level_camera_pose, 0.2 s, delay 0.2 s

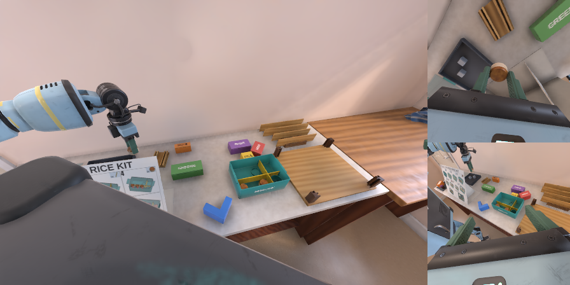R 410 199 159, -69 50 51, 59 -1 81, 110. L -325 403 403, -7 100 -6, 72 0 -69, 38. Base. Camera 1444, 0 68 73, 100 0 0
R602550290431550551559499581110 L419601351493600494572500431038 B500500500

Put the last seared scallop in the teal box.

R603550290430550551559500581110 L446602353494600494579500438035
